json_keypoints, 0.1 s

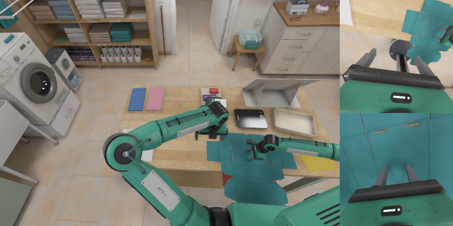R 503 -109 901, 1 26 -97, 100 -4 0, 50. L 439 199 1245, 0 0 -100, 0 -100 0, 110. Base. Camera 53 326 1988, 58 8 -81, 7 -100 -5
{"right": {"points": [502.2, -139.8, 1017.1, 468.3, -107.8, 901.1, 538.1, -110.7, 901.0]}, "left": {"points": [439.3, 198.8, 1365.2, 439.1, 133.9, 1245.1, 439.3, 263.9, 1245.2]}, "base": [0.0, 0.0, 0.000]}

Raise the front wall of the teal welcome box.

{"right": {"points": [506.6, -153.3, 1021.1, 473.0, -120.9, 905.2, 542.7, -124.3, 905.0]}, "left": {"points": [439.0, 198.5, 1365.1, 438.8, 133.6, 1245.1, 439.0, 263.6, 1245.2]}, "base": [0.0, -0.1, 0.000]}
